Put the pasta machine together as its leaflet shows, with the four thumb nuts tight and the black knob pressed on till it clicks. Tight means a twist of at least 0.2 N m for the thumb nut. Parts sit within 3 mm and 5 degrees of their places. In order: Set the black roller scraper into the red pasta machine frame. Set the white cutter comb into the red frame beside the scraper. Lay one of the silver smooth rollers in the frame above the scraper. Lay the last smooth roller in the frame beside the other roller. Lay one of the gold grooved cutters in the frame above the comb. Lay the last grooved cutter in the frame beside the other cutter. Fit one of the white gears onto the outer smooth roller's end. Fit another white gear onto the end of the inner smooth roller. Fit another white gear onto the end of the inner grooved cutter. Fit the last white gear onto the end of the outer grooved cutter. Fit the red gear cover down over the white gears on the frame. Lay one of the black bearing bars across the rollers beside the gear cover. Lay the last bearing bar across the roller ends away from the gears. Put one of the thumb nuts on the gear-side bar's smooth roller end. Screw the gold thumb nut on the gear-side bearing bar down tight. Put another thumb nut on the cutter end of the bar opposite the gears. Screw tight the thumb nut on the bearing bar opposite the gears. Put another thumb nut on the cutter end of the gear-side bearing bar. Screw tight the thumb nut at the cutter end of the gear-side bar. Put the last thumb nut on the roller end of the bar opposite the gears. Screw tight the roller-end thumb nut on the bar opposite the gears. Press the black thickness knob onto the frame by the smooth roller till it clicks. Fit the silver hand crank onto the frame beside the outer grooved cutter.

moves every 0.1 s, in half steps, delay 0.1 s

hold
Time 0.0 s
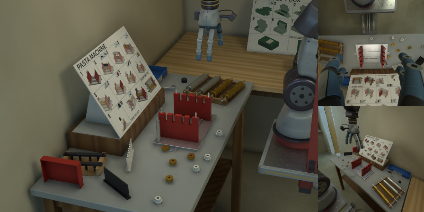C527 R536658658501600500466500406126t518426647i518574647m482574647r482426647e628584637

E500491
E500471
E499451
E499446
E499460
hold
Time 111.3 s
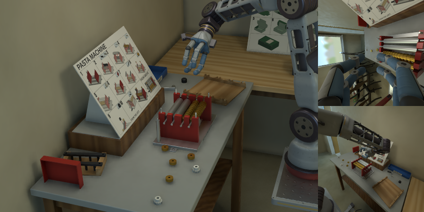C527 R520679668461556427513582556027t518479646i518521646m482521647r482479647e609616652

R499516422527478515500
R499524418527478515500
R499532418527478515500
R499536415527478515500
R499538413527478515500
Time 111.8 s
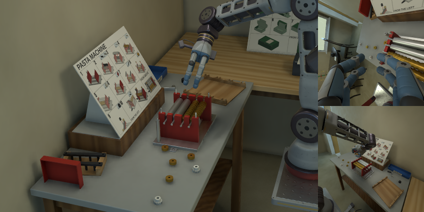C527 R520687647467568435490566575027t518479646i518521646m482521647r482479647e617614641

R500538412527478515500
R499538415527478515500
R500538417528478516500
R500542419528478516500
R500546419527478515500
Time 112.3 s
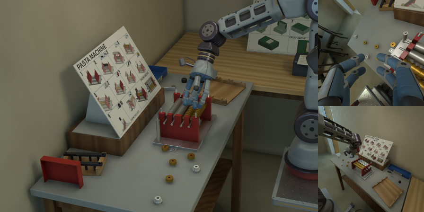C527 R520697625469579447466543584027t518479646i518521646m482521647r482479647e624613636

R501550421527478515500
R500552424527478515500
R501556426527478515500
R500560428527480515500
R501562430525480516500
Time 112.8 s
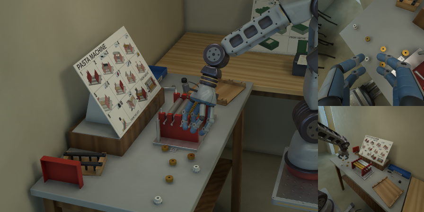C527 R520710608468586460447519583027t518479646i518521646m482521647r482479647e624613636

R500564440521482513500
R499564454518484511500
R500554472511490507500
R500540488
R501522497
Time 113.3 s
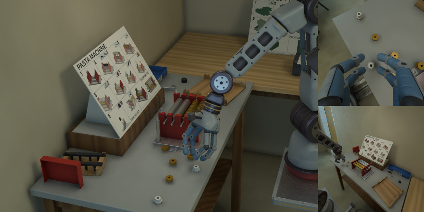C527 R520726596464588470436500577027t518479646i518521646m482521647r482479647e616614634

R500510500500500500500
hold
R500500500
hold
R499508498
R498518497
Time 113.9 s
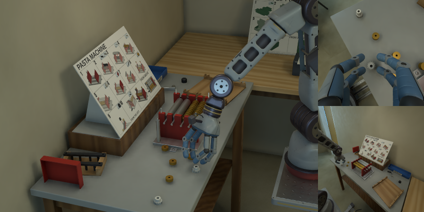C527 R519728596464588470436500577027t518479646i518521646m482521647r482479647e614614633

R495528496
R494532497
R494530497
R495522496
hold
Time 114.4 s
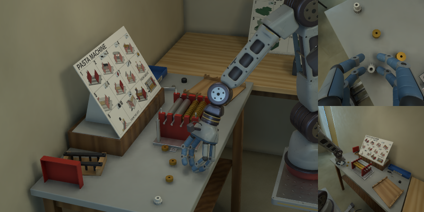C527 R518735595464588470436500577027t518479646i518521646m482521647r482479647e608615632

R500504500
R500500500
hold
Ri500499500m500499500r500501500
Rt500504500i500496500m500495500r500504500
R500498500i500495500r500505500
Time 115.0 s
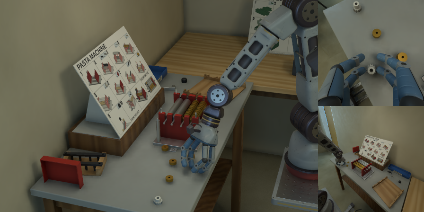C527 R518736595464588470436500577025t518479646i518520646m482520647r482480647e607615631

Rt500504500i500495500m500495500r500505500
R500500500t500504500i500495500m500500499r500500499
R500502500t500504500i500495500m500501500r500499500
Rt500504500i500495500
Rt500504500i500495500
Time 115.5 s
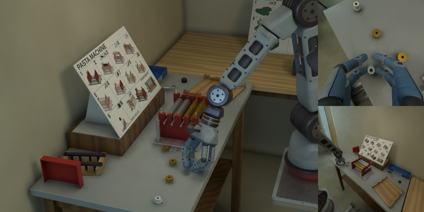C527 R518736595464588470436500577011t518486646i518513647m482518646r482482646e607615631

Rt500504500i500495500
Rt500504500i500495500
Rt500504500i500495500
Rt500504500i500496500
Rt500504500i500497500
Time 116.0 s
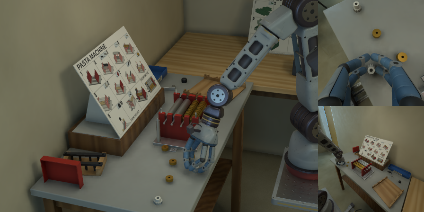C527 R518736595464588470436500577000t518493647i518506647m482518647r482481647e607615631

Rt500503498i500493497m500493498r500507498
Rt500504497i500491495m500491497r500509497
Rt500506497i500490495m500490497r500510497
Ri500490496m500491498r500509498
Rt500507497i500489495m500490497r500510497
Rt500508496i500488494m500489496r500511496
Rt500509496i500487493m500488495r500512495
Rt500510496i500485493m500486495r500514495
Rt500510495i500484492m500485494r500515494
Rt500511494i500483491m500484493r500516493
Rt500512494i500482490m500482492r500518492
Rt500513494i500481490m500481492r500519492
R500502500i500479489m500480491r500520491
R501486502t500514493i500478488m500479490r500521490
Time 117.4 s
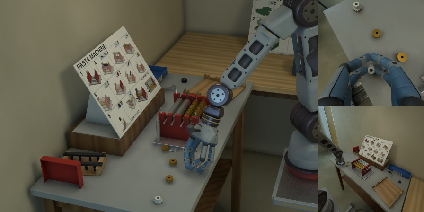C527 R518736595464588470436500577000t518494646i518504646m482515646r482485646e607615631

R500464504499502498500t500515493i500477487m500477490r500523490
R501440518493508495500t500516492i500476486m500476489r500524489
R501428534484514493500t500517491i500475485m500475488r500525488
R502424547478520490500i500474484m500474487r500526487
R504426555476524486500t500518490i500473483m500473486r500527486
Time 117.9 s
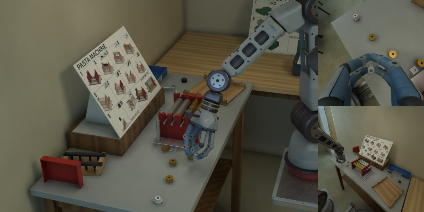C527 R518721601465587464443511582000t518494646i518504646m482515646r482485646e618614635

R505430562475526484500t500519489i500472482m500472485r500528485
R505432564474526487500t500520488i500471481m500471484r500530484
R504440567474526487500i500470480m500469483r500531483
R505446569473526485500t500520488
R505454573473526485500
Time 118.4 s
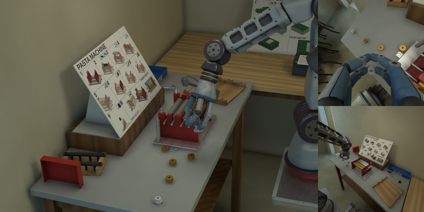C527 R520705616466582454464534587000t518495646i518504646m482515646r482485646e626613636

R505460578475526484500
R506468582475526484500
R506474587473528485500
R507480588474526487500
R508482590476526486500
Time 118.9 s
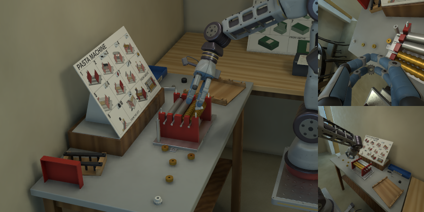C527 R521695639463573442493560580000t518495646i518504646m482515646r482485646e623613637

R507486593475526484500
R507486593473526485500
R506490591474526487500
R508490590474526487500
R509498587475526484500
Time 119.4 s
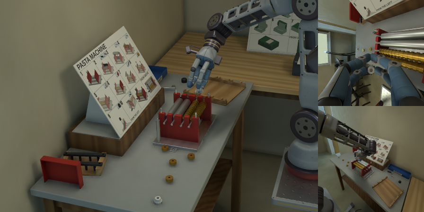C527 R523691660457564436516575564000t518495646i518504646m482515646r482485646e617614643

R508506586473526485500
R506516579474526487500
R507524577474526487500
R505534573474526487500
R506546570473526485500
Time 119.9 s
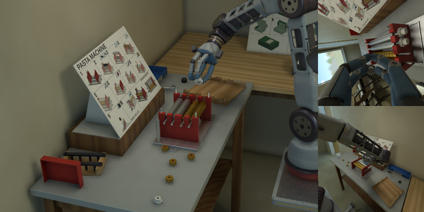C527 R525695683448553433540584536000t518495646i518504646m482515646r482485646e608617659

R506558566475526484500
R505566562475528484500
R506574559474528487500
R506578554474526487500
R502578536480520489500
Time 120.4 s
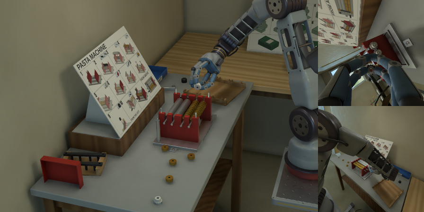C527 R526712700439544434556583503000t518495646i518504646m482515646r482485646e601625678

R496576514486514492500
R495562496493510495500
R496544489
R496520489
R497508495
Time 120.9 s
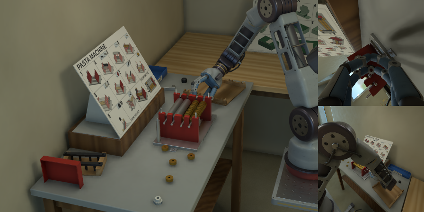C527 R525726700435542436559581493000t518495646i518504646m482515646r482485646e597630685

hold
hold
hold
R503498498497500502500
R505496497492500502500
R506494494490500503500
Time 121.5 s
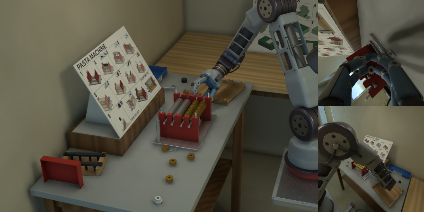C527 R525726699435541436559581493000t518495646i518504646m482515646r482485646e597630685

R508494493490500503500
R508494493489500504500
R507494496489500504500
R506494494490500503500
R504494491492500502500
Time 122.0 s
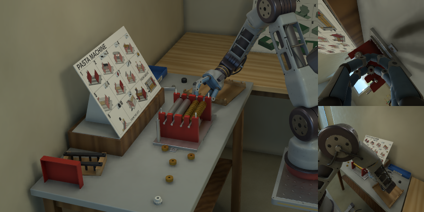C527 R527724698434532432556582485000t518495646i518504646m482515646r482485646e597631688

R503496489492500502500
R503498489493500504500
R499498491497500502500
R497500490
R496500489
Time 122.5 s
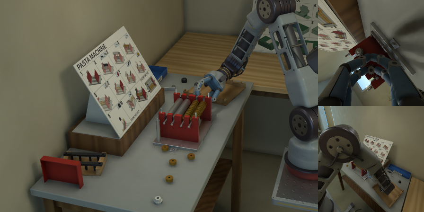C527 R527723696433527431554582480000t518495646i518504646m482515646r482485646e597631688

R496500489
R496500489
R496500489
R496500489
R497500490
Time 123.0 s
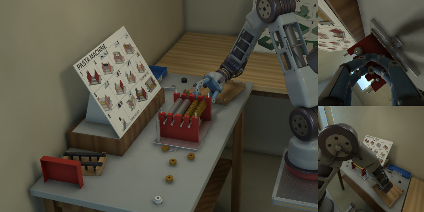C527 R526723693433528431554582480000t518495646i518504646m482515646r482485646e597630686

R497500490
R497500490
R500500500
hold
hold
hold
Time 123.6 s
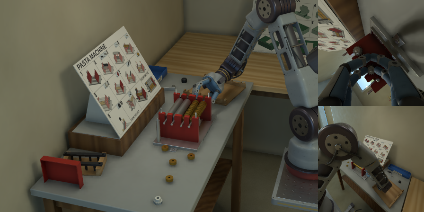C527 R526723691433528431554582481000t518494646i518504646m482515646r482485646e596630686

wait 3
Rt500515491i500476485m500474487r500526487
Rt500501497i500494494m500488494r500512494
Rt500488501i500512500m500503500r500498500
Rt500486501i500517501m500507500r500494500
Rt500488502m500508501r500493501
hold
Rm500502500r500498500
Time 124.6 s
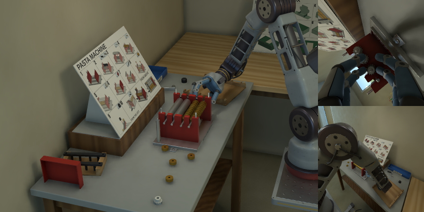C527 R526723691433528431554582481024t518479647i518520646m482522647r482479647e596630686

hold
R505496513m500499500
R511492531500498500500
R512468537506494503500
R511438531513488506500
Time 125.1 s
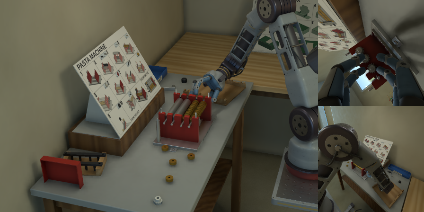C527 R528720696434528430554582483026t518479647i518521646m482522647r482478646e598630687

R506410518519484510500
R501398506523480512500
R496394493524478514500
R494402485527478515500
R490420471527478515500
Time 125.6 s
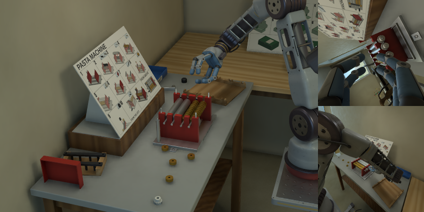C527 R528696697444537426546588510026t518479647i518521646m482521647r482478646e604622673

R486440455527476515500
R479464436525476516500
R476482422525476516500
R473502409527478515500
R473518400526478513500
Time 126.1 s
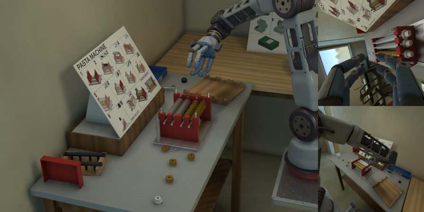C527 R524687682453547426530588536026t518479647i518521646m482521647r482478646e606619662

R472524399526478513500
R472526399526478513500
R471526397524480514500
R471528397524480514500
R471526397526478513500
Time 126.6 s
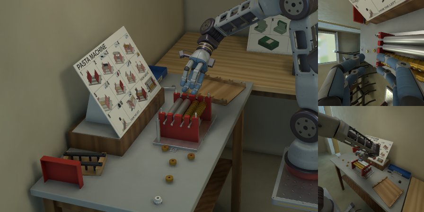C527 R516694655460559429511579560026t518479647i518521646m482521647r482478646e609616650

R471524397526478513500
R471526397524480514500
R471526397524480514500
R472526396524480514500
R471526397524480514500
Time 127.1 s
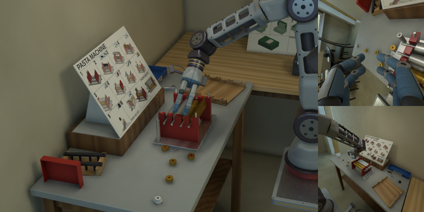C527 R509702629466570437489563576026t518479647i518521646m482521647r482478646e610615642

R471526397524480514500
R470526395524480514500
R470526395525478516500
R470526395525478516500
R471526394524480514500
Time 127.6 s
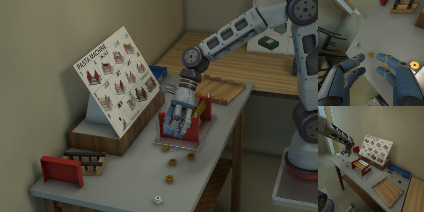C527 R502709602468579448466542584026t518479647i518521646m482521647r482478646e606615637

R471526394524480514500
R472528396524480514500
R472526396524480514500
R471526394524478514500
R470528395524478514500
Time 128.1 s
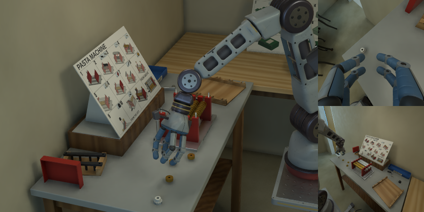C527 R494716575467586461447517583026t518479647i518521646m482521647r482478646e596618627

R475532408520482511500
R480538426517486509500
R489540453510490506500
R494536478
R500522496
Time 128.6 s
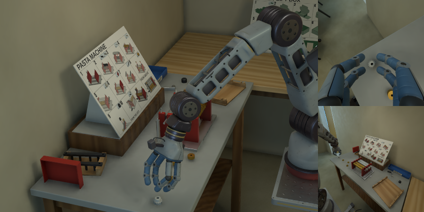C527 R489726556465589470435500576026t518479647i518521646m482521647r482478646e584624614

R500510500
hold
R500500500501500502500
R500500500
R500500500500500500500
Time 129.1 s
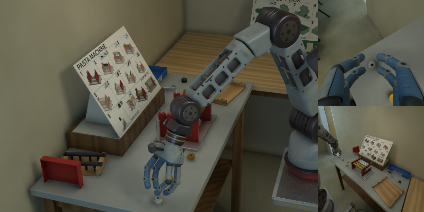C527 R489728556464588470435500576026t518479647i518521646m482521647r482478646e583625614

hold
hold
R497508499
R495518499
R491528496
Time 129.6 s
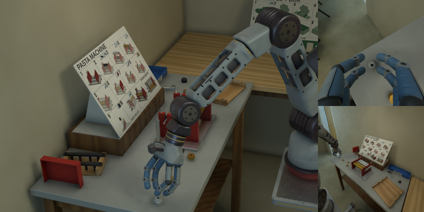C527 R488729556464588470435500576026t518479647i518521646m482521647r482478646e582625613

R488532495
R491532496
R494524497
R498514497
R499506498
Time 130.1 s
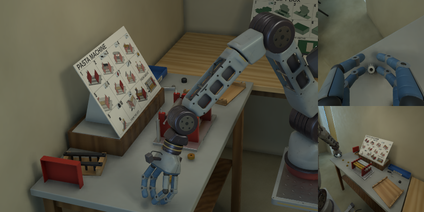C527 R486736555464588470435500576026t518479647i518521646m482521647r482478646e578628611

hold
hold
R500498500t500501500m500499500
Rt500505500i500496500m500496500r500503500
Rt500505500i500495500m500495500r500504500
Rt500506500m500495500r500504500
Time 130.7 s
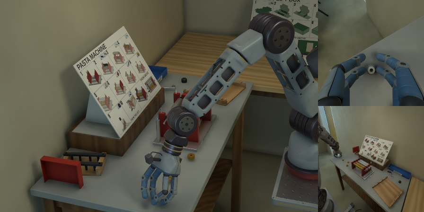C527 R486736555464588470435500576019t518483647i518518647m482518647r482480646e578628611

Rt500505500i500495500m500495500r500504500
Rt500505500i500495500m500495500r500504500
Rt500505500i500495500m500500499r500499500
Rt500505500i500495500m500501500
Rt500505500i500495500
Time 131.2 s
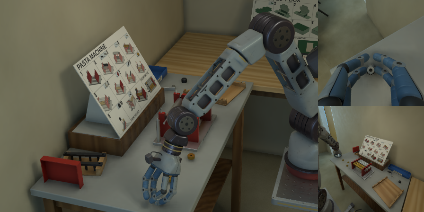C527 R486736555464588470435500576006t518490647i518512647m482516647r482482647e578628611

R500502500t500505500i500495500
Ri500495500
Rt500503498i500496498m500495498r500504499
Rt500505497i500492496m500490497r500509498
Rt500507497i500491496m500490497r500510498
Rt500507497i500490496m500490497r500510497
Rt500508497i500489495m500489496r500511496
Rt500508496i500488494m500487495r500512495
R500500500t500509496i500486494m500486495r500513495
R502482503500502500500t500510495i500485493m500485494r500514494
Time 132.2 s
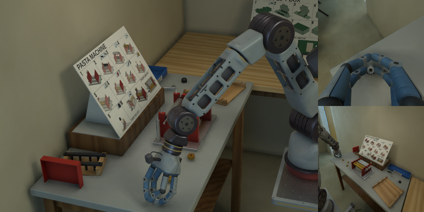C527 R486736555464588470435500576000t518496646i518507646m482514646r482484646e578628611

R504462511497504499500t500511495i500484492m500483493r500516494
R511446535491508496500t500512494i500483491m500482492r500517493
R517446562484514493500i500482490m500481491r500518492
R526448585481520490500t500513493i500481490m500480491r500520492
R530454596479522487500t500514493i500479489m500479490r500521491
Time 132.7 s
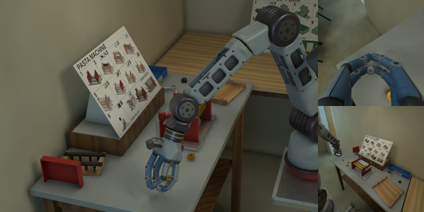C527 R489726562465587466440507580000t518496646i518507646m482514646r482484646e584623617

R531456602476524486500t500515492i500478488m500477489r500522490
R531458602476524486500t500515491i500477487m500476488r500523489
R531458602476524486500t500516490i500476486m500475487r500525488
R531458602476524486500t500517490i500475485m500474486r500526487
R534458603476524486500i500474485m500473486r500527487
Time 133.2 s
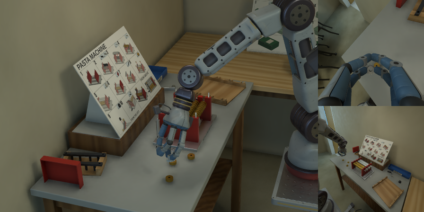C527 R497714587466583455460530587000t518497646i518507646m482514646r482484646e599617631

R533458601476524486500t500518490i500473484m500472485r500528486
R533458601476524486500t500519489i500472483m500470484r500529485
R531458602478524485500t500520488i500471482m500469483r500530484
R531458602478524485500i500470481m500469482r500531483
R533458601476524486500
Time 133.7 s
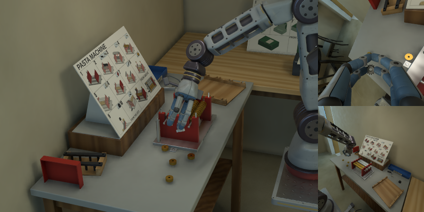C527 R506702616464575444486555582000t519497646i518506646m482514646r482484646e614614638

R533458601476524486500
R533458601477524488500
R531458602476524486500
R533460601476524486500
R531464602476524486500
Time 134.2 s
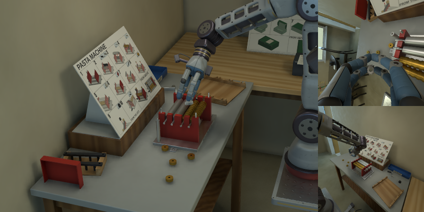C527 R514690642459566437510572568000t518497646i518506646m482514646r482484646e618614641

R531468602476524486500
R531484602475526484500
R531498598475526484500
R531520593475526484500
R529540590475526484500
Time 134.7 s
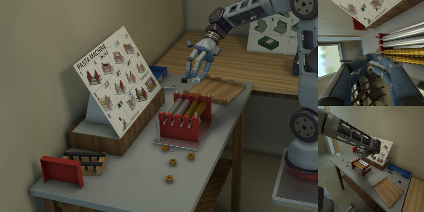C527 R522684665452557433531582548000t518497646i518506646m482514646r482484646e615614646

R527560584473526485500
R526574577473524485500
R524584574476524486500
R523588572476524486500
R523590568476524486500
